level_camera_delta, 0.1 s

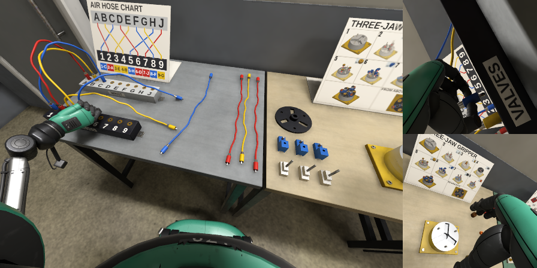R 519 51 127, 0 100 1, 58 -1 82, 96, tips 15 -12 123, 21 106 124, 4 106 125, -13 107 122, -28 104 102. L -422 403 400, -34 26 90, -94 -3 -34, 3, tips 18 -33 107, 19 -56 108, 7 -46 62, -10 -44 56, -22 -42 51. Base. Head 5 48. Camera 473, -1 82 57, 100 1 0

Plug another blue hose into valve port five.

R500500500 L500506500499500500497t501491495i503512492m500500500l500500500 B500500500 E500500
